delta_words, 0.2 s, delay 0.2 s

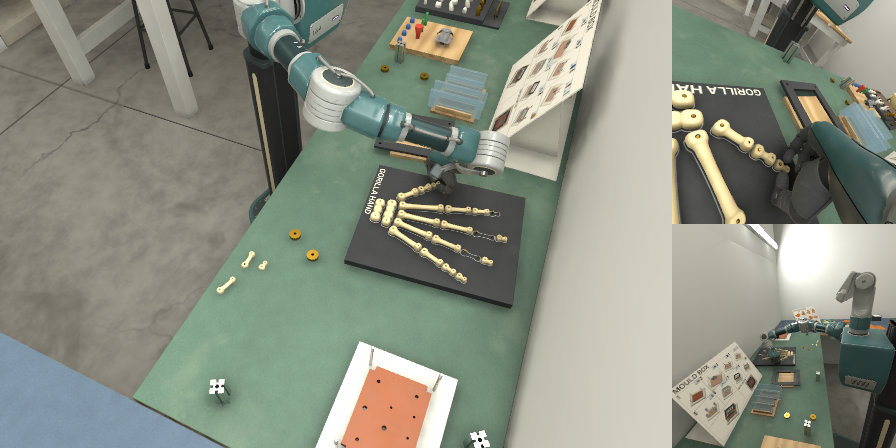R 233 861 753, -1 100 -1, -40 1 92, 5, tips 17 33 106, 18 61 108, 6 44 67, -10 41 59, -21 40 54. Base. Camera 877, -1 80 60, 100 1 0

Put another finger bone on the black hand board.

R left 43 up 27 near 18 cw 13 open 1t500500500i499501500m500500505r500499504l500500502 B500500500
